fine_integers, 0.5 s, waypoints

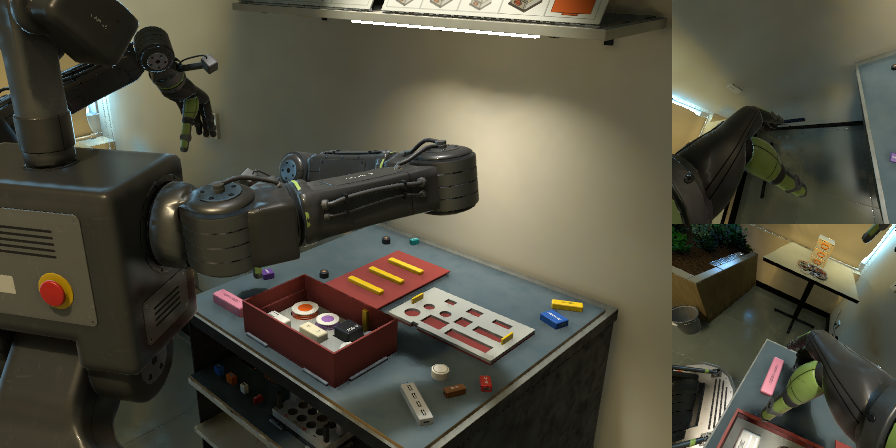R 365 -78 110, -29 15 -95, 49 87 -1, 72, tips 15 -12 123, 15 106 124, 6 43 74, -10 40 66, -21 39 60. L 567 88 282, 0 0 -100, -100 0 0, 96, tips 15 12 123, 21 -106 124, 4 -106 125, -13 -107 122, -28 -104 102. Base. Camera -637 -565 640, 89 26 -38, 28 -96 -2
36483,-7755,10991,-7125,-27247,-1088,7165,1511,-1215,12300,1501,10561,12369,642,4338,7401,-989,3989,6605,-2141,3889,5958,56664,8809,28154,22221,-22201,-32,9600,1504,1196,12309,2111,-10565,12424,397,-10619,12530,-1256,-10690,12154,-2815,-10436,10223,0,0,0

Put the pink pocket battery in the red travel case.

37430,-5435,5205,-7068,-27110,-1219,7119,1517,-1191,12345,1504,10581,12378,643,4304,7377,-991,3993,6621,-2065,3870,5966,56659,8770,28096,22216,-22200,-56,9600,1503,1195,12310,2112,-10563,12425,397,-10616,12531,-1257,-10692,12153,-2815,-10435,10223,-9,12,2
